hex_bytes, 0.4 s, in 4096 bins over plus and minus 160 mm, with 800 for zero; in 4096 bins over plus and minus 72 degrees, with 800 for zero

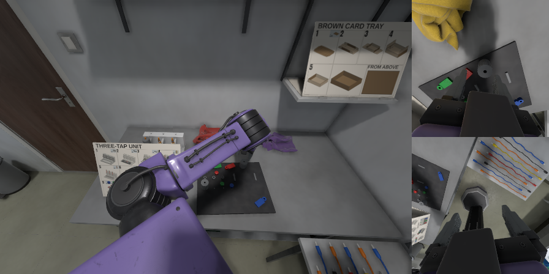R 370 291 -5, 0 100 0, 60 0 -80, 94. L 218 683 523, -1 100 0, 81 1 -58, 60. Base. Head 53 45. Camera 783, 0 71 70, 100 0 0

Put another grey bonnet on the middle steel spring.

8018048018008008000007FF8718997FF7F87D45DF800800800800800
